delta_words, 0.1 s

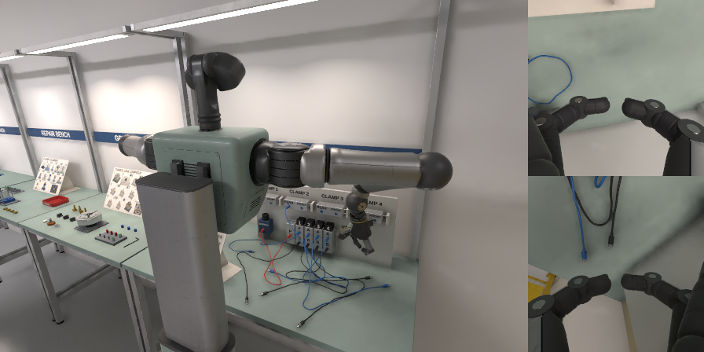R 353 639 983, 19 96 18, -34 -11 93, 9, tips 0 -14 128, 23 96 135, 0 13 130, -23 95 135. L -340 591 1383, 5 100 5, -67 0 75, 11, tips 0 15 129, 23 -103 129, 0 -14 130, -23 -103 129. Base. Camera 793, -2 31 95, 100 5 0

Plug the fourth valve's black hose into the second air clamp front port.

R right 8 down 45 near 4 tipnear 2 cw 4 tipright 1 open 7t500496500i500504497m500504501r500508494 L right 0 open 1t500500500i500500500m500500500r500500500 B500500500
